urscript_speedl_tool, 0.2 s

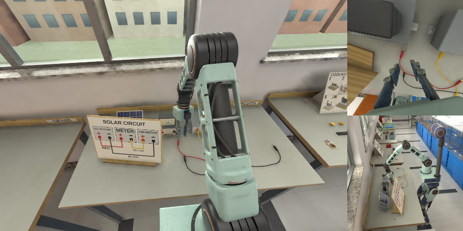R 48 638 483, -1 97 -25, 86 14 48, 38. Base. Camera 728, 0 71 71, 100 0 0

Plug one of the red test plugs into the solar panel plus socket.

speedl(in_tool([0.018, -0.080, 0.011, 0.12, -0.14, -0.85]), a=5)
rq_move(185)
set_base([0.000, 0.000, 0.00])
